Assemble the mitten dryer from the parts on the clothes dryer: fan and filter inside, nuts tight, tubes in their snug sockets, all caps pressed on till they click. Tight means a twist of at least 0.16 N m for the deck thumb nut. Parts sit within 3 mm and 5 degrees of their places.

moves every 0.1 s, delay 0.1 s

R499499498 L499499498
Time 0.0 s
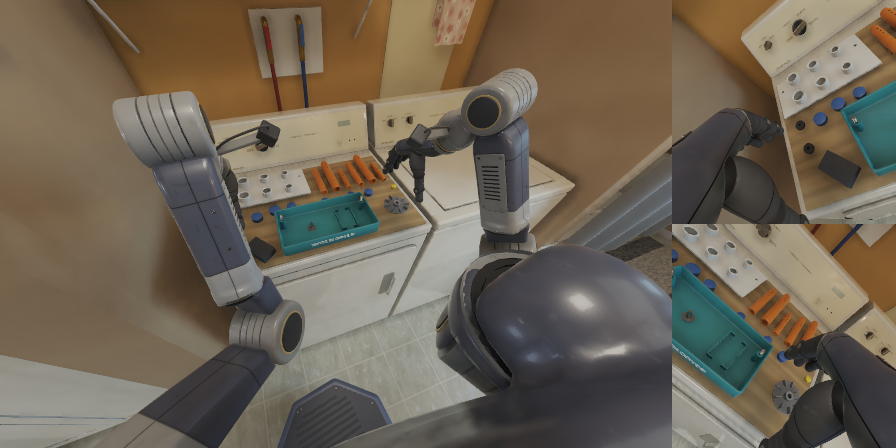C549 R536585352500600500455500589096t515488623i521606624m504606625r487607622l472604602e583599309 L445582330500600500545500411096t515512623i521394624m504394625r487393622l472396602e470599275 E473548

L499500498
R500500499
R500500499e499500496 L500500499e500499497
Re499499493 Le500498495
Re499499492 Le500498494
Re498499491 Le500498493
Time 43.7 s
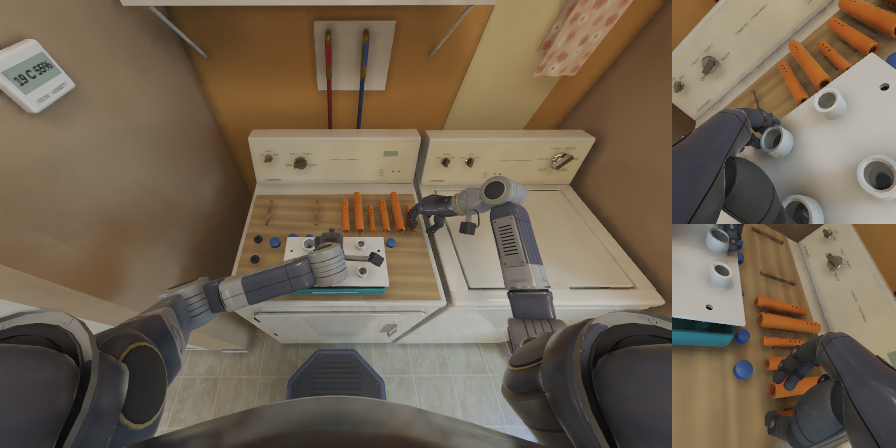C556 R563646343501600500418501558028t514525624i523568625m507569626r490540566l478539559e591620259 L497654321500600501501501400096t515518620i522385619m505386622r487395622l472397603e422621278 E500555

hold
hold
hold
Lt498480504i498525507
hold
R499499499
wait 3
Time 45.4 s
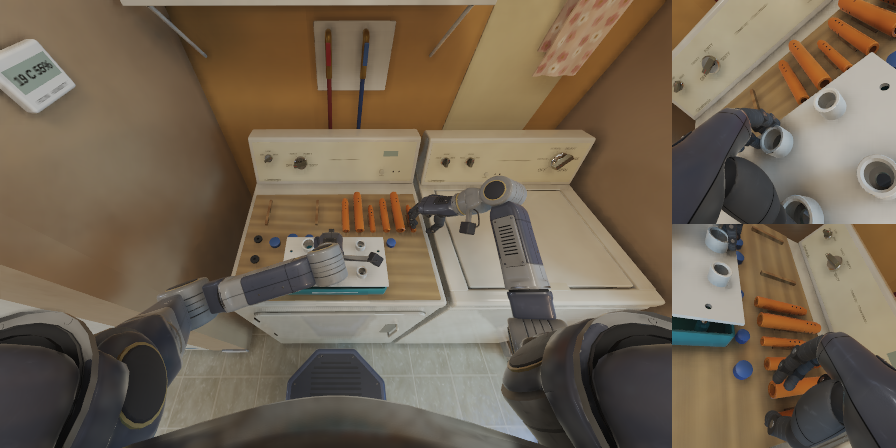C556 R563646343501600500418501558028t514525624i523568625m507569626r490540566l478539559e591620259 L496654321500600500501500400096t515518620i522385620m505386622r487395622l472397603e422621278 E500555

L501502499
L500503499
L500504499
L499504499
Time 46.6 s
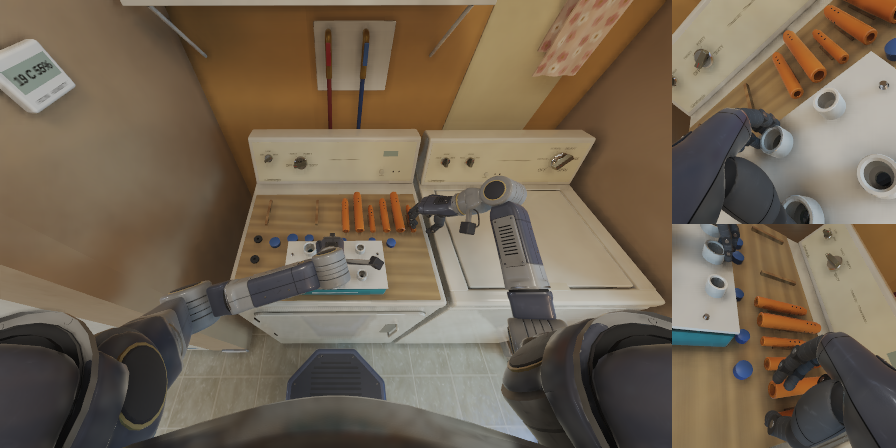C556 R563646343501600500418501558028t514525624i523568625m507569626r490540566l478539559e591620259 L497660321498600499502500400096t515519620i521385620m505386622r487395622l472397603e422623276 E500555

L499503499
L499502499t498482503i498527507
L500501499
hold
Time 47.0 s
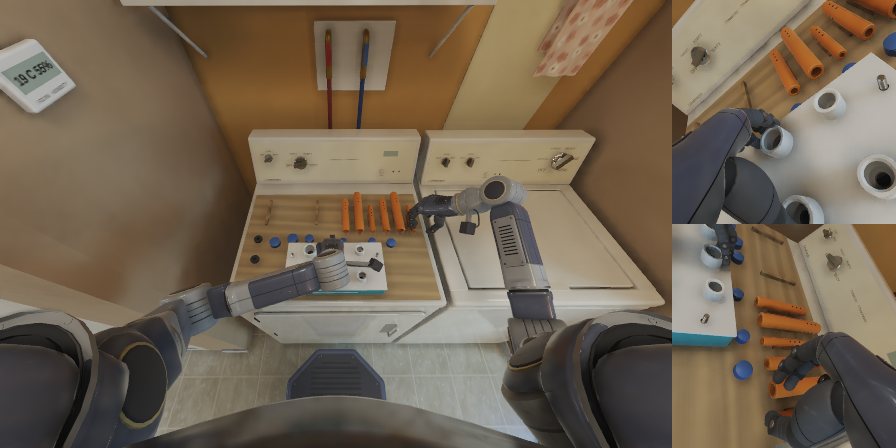C556 R563646343501600500418501558028t514525624i523568625m507569626r490540566l478539559e591620259 L497662321498600500502500400096t515518620i522385620m504386622r487395622l472397603e422623276 E500555

hold
Lt499486503i498519506m502511502
Lt499496501i499506503m501504501
L499499499t500501500i500499500m500499500r500499500
L499495499t500502499i500499499m500498499r500497499l500498499e500497505
L499486499t500503497i500499498m500497497r500496499l500497498e501495509
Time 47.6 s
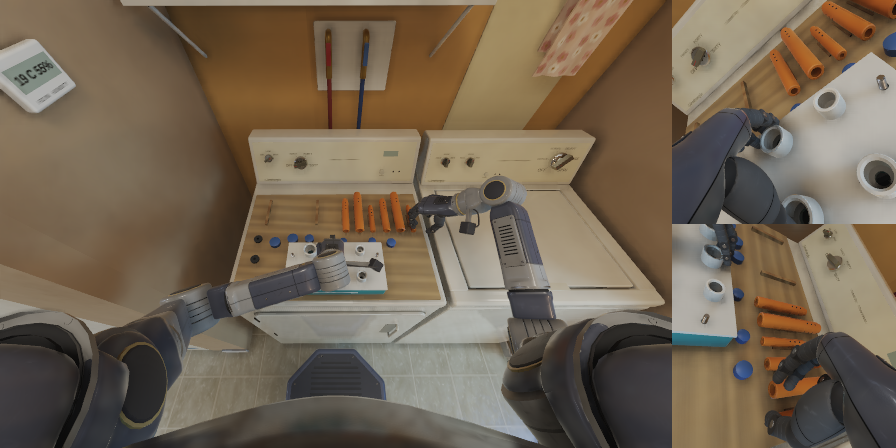C556 R563646343501600500418501558028t514525624i523568625m507569626r490540566l478539559e591620259 L497662321498600500502500400096t515520619i522383619m504384622r487394622l471396603e422623276 E500555

L500476499t501504497i500497497m500496496r500495498l500496497
L500473498t500507495i500494496m500494495r500488492l500488491
L499474499i499496497
L499483499t499503498i499499499m500498498r500492494
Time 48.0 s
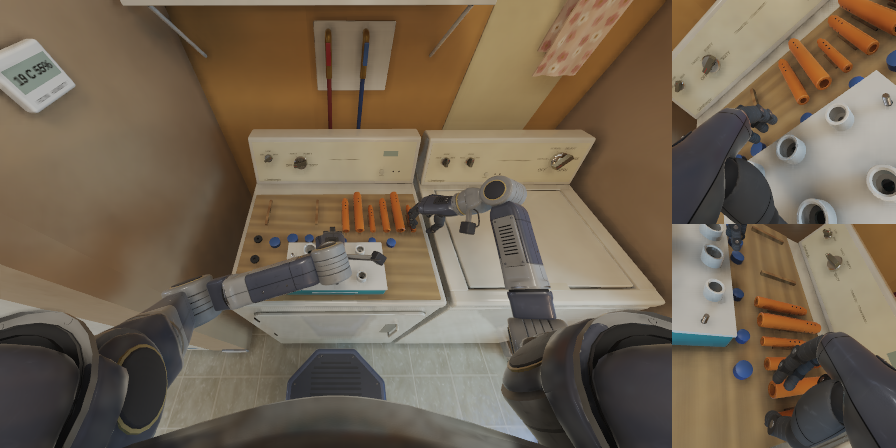C556 R563646343501600500418501558028t514525624i523568625m507569626r490540566l478539559e591620259 L497651321498600500502500400096t516527614i522378615m504378616r487382615l472386596e424621280 E500555

Lr500496497l500495496
L499499499
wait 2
Lt500499500i500501500m500502500
Lt500497502i498505503m499515503r500509504l499500500
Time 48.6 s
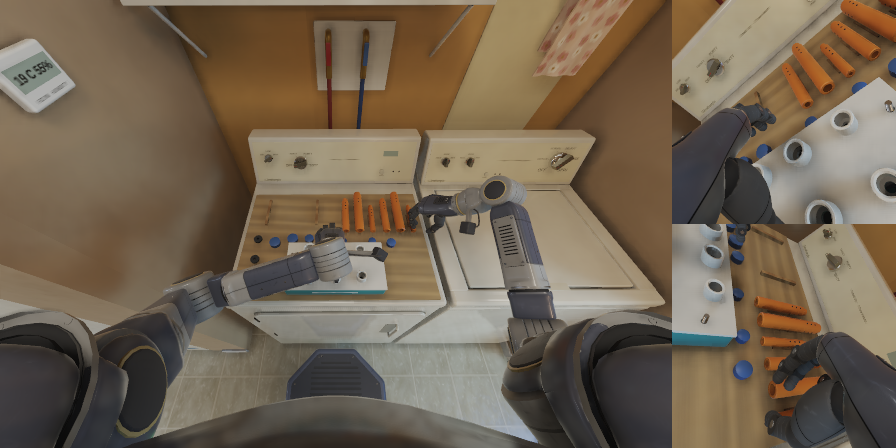C556 R563646343501600500418501558028t514525624i523568625m507569626r490540566l478539559e591620259 L497649321498600499502500400096t515527614i521379615m504379616r487379612l472383593e424620281 E500555

Lt501492506i496510507m500554494r500543504l501520512
Lt500488508i495513508m501568473r502573480l504558508
Lt500488506i497511505m502553460r503565455l507572479
Li498507503r505533457l507551453
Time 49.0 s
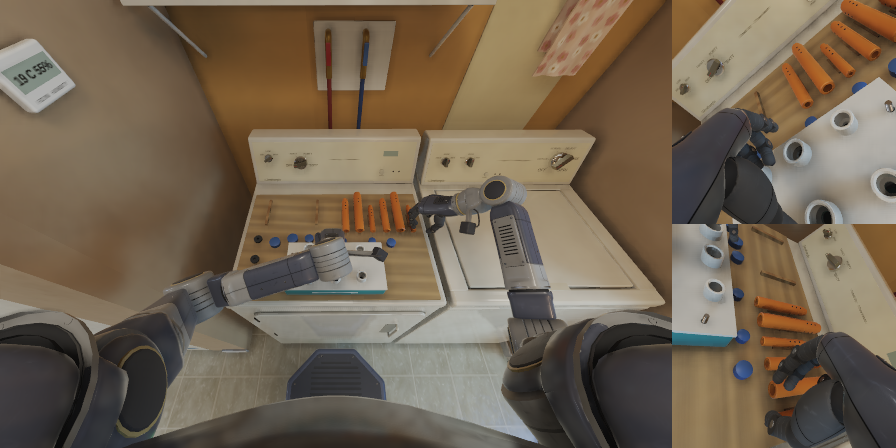C556 R563646343501600500418501558028t514525624i523568625m507569626r490540566l478539559e591620259 L497649321498600499502500400080t515516622i516392623m505449591r489453593l474445601e424620281 E500555

Lr502507475l505517463
Lm501502493r500501491l501501483
Lr500500495
Ll500499497
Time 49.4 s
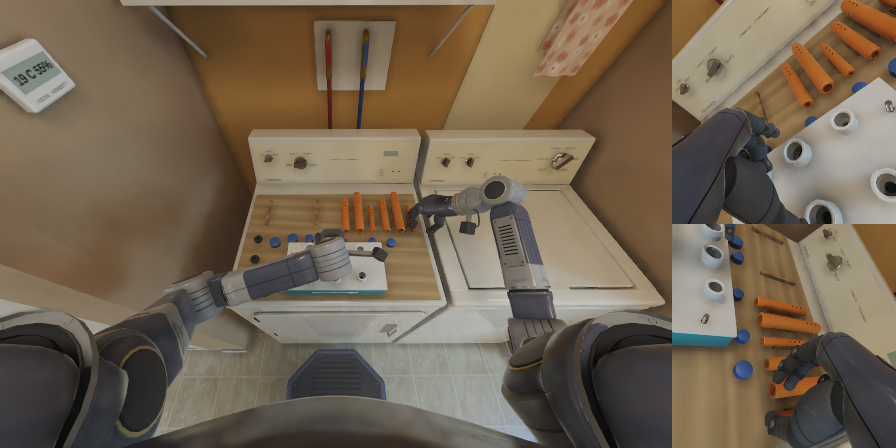C556 R563646343501600500418501558028t514525624i523568625m507569626r490540566l478539559e591620259 L497649321498600499502500400072t515512623i515394624m506456575r490460567l479462561e424620281 E500555

hold
Ll500500499
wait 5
L491499500500499500500t500488502i500506502
L481499501500498500500t500482502i500511502
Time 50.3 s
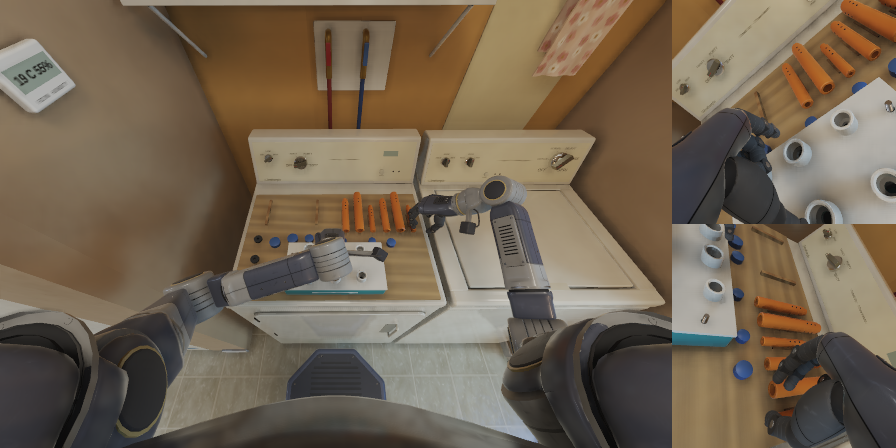C556 R563646343501600500418501558028t514525624i523568625m507569626r490540566l478539559e591620259 L495649321498600499502499400069t515509623i515396624m506456575r490460566l479461560e423620280 E500555

L466500504500496500500i500511501e475499485
L453500506500495500500t500489500i500511500e466497478
L446499506500495499500t500489500i500510500e462496472
L444499506500495500500t500487500i500511500e461494469
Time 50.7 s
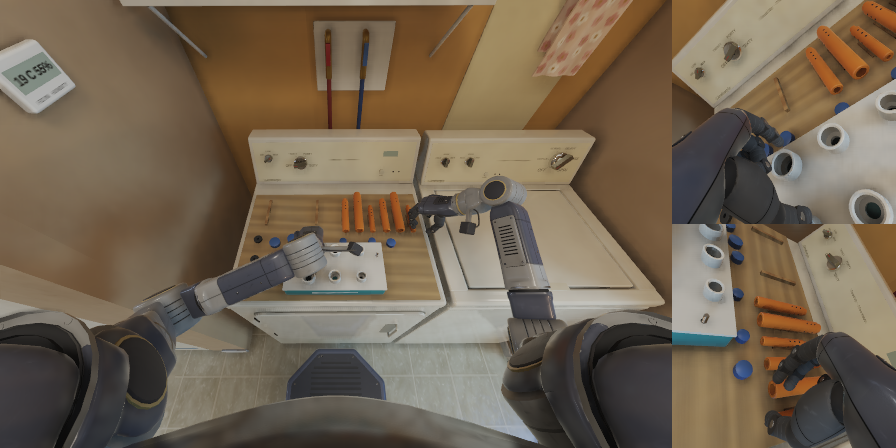C556 R563646343501600500418501558028t514525624i523568625m507569626r490540566l478539559e591620259 L477649324499600499509499400042t515491625i515412626m506456575r490460566l479461560e409620270 E500555

L443500507500494500500i500511500e464490469
L443501507500494500500t500498500i500510500e467487468
L443505508500494500500t500498500i500505500e470487466
L444511508500494500500t500499499i500503499e475487466
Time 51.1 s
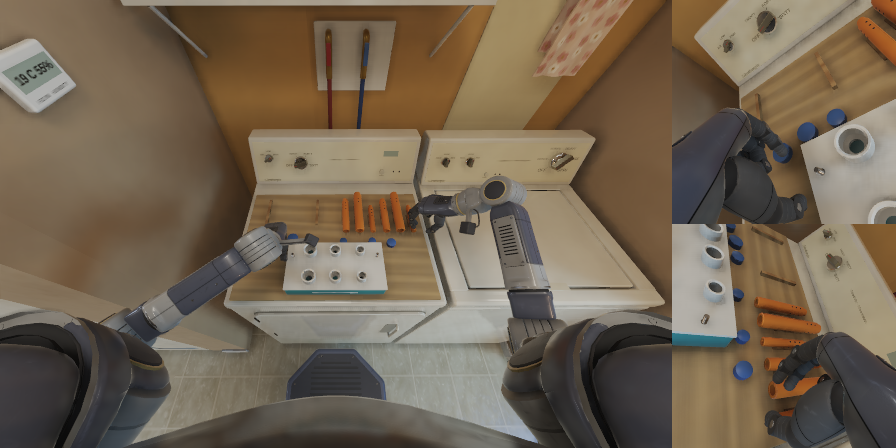C556 R563646343501600500418501558028t514525624i523568625m507569626r490540566l478539559e592620259 L453650327499600500518500402028t515483625i515424626m506456575r490460566l479461560e395615256 E500555

L445523507500494500500t501489498i501511498m500500498r500500498l500500498e480488467
L448532506501495500500t500498500i500504500m500501500r500500501l501500500
L460529504501496500500t500493499i500508499m500500498r500500499l500499499
L473521503500497500500t499504501i499495501m500500501r500500501l500500501
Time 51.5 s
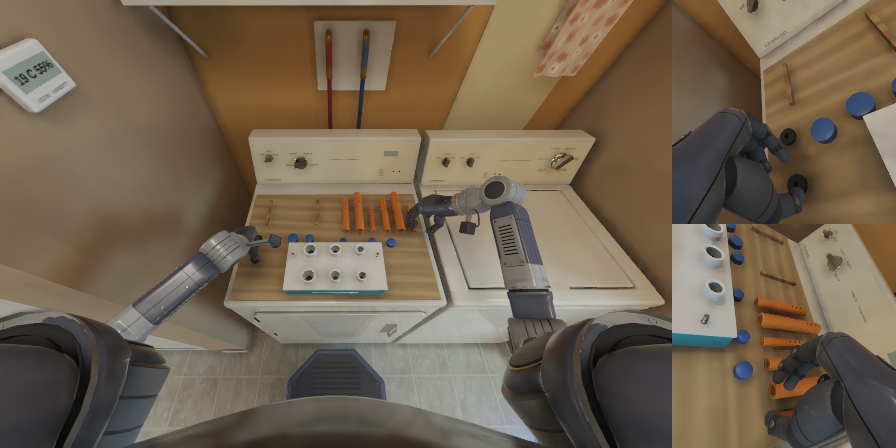C556 R563646343501600500418501558028t514525624i523568625m507569626r490540566l478539559e592620259 L431662331500600500525500403018t515477624i515431625m507457573r490460565l479461559e389611242 E500555

L487511501
hold
L500499499t500502500
hold
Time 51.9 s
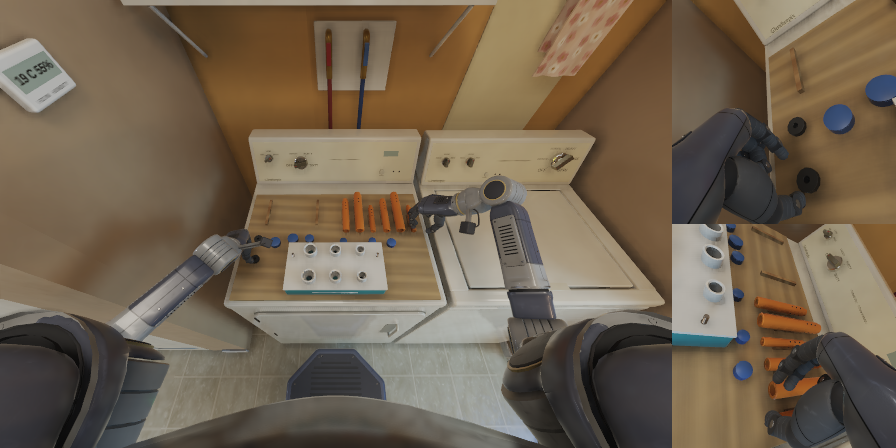C556 R563646343501600500418501558028t514525624i523568625m507569626r490540566l478539559e592620259 L428665331500600500526500403024t514480625i515426626m507456574r490460566l478461560e388610241 E500555

hold
hold
hold
L501499499
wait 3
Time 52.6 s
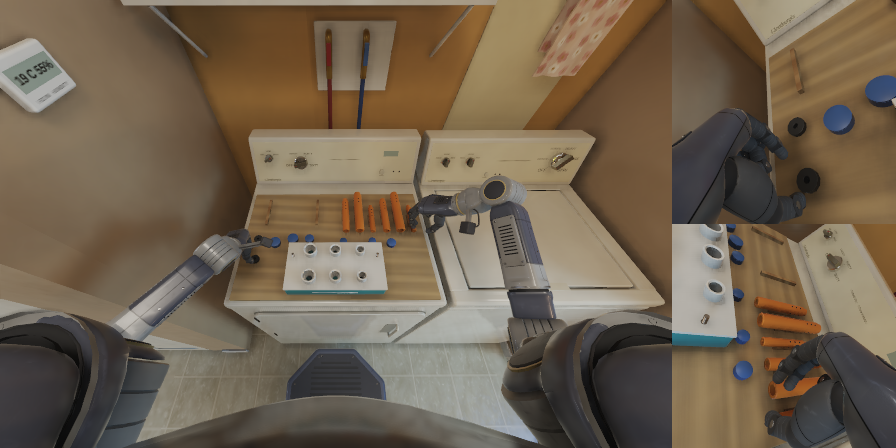C556 R563646343501600500418501558028t514525624i523568625m507569626r490540566l478539559e592620259 L428665331500600500526500403024t515480624i515426626m507456574r490460566l478461560e388610241 E500555

L500502500
L500505500
L500512499501500499500
L500518499
L500519499
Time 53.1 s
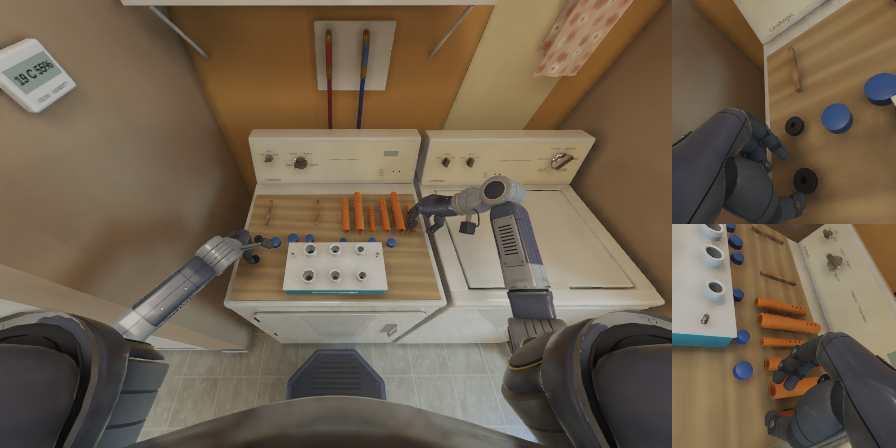C556 R563646343501600500418501558028t514525624i523568625m507569626r490540566l478539559e592620259 L428669331500600500526500403024t515480624i515426626m507456574r490460566l478461560e390612240 E500555

L500516499
L500509499
L500503499t500495500i500505500
L500501499t500489500i500506500
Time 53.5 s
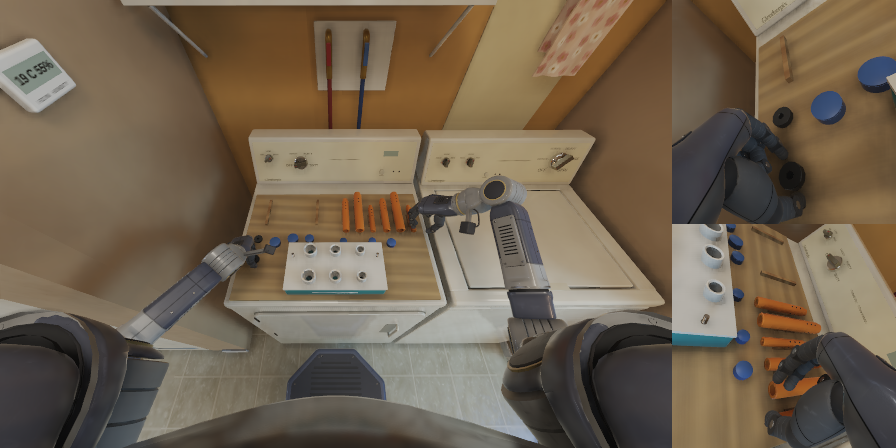C556 R563646343501600500418501558028t514525624i523568625m507569626r490540566l478539559e592620259 L428675331500600500526500403024t515480624i515426626m507456574r490460566l478461560e391614240 E500555

Lt500495500i500506500
L500500499t500495500i500506500
Lt500498499i500504499
Lt501493498i501507498m500500498r500500499l501500498
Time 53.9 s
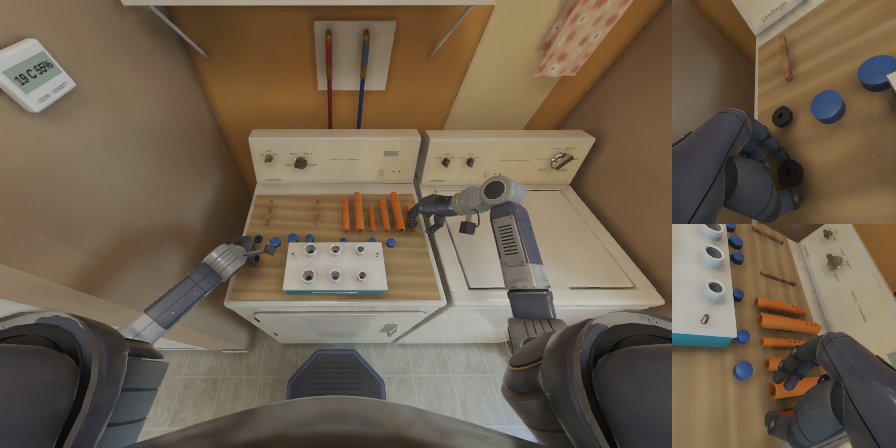C556 R563646343501600500418501558028t514525624i523568625m507569626r490540566l478539559e592620259 L428675332500600500526500403014t515473625i515432626m507456574r490460566l478461560e391614240 E500555

L501499498t502489497i502511497m500500497r500500497
L503494498500501500500t501488497m500500497l501500497
L507486499i501511497m500500497r500500497
L520472499500503500500m500500497r500500497l501500497e497497513
